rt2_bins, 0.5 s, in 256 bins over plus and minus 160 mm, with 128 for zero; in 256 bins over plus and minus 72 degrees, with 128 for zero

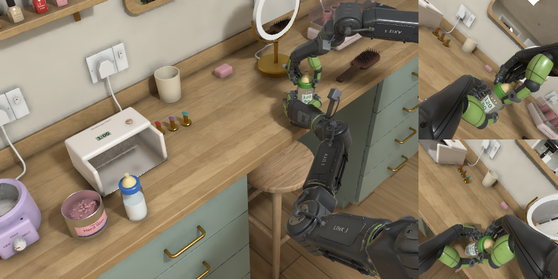R 623 -191 111, -3 -2 -100, 95 31 -4, 40, tips 15 15 125, 21 67 125, 4 73 125, -12 67 122, -28 90 109. L 619 -196 59, 53 -82 -21, -84 -54 0, 43, tips 15 -17 124, 21 -75 126, 5 -75 125, -13 -74 122, -27 -88 110. Camera -47 652 820, 61 -45 -65, -64 -76 -8

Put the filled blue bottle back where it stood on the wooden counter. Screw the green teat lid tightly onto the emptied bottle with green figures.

0 132 127 127 126 126 63 196 129 142 122 128 119 125 128 122 126 128 125 127 128 126 129 128 128 128 128 128 128 181 128 128 128 128 128 128 128 128 128 128 128 128 128 128 128
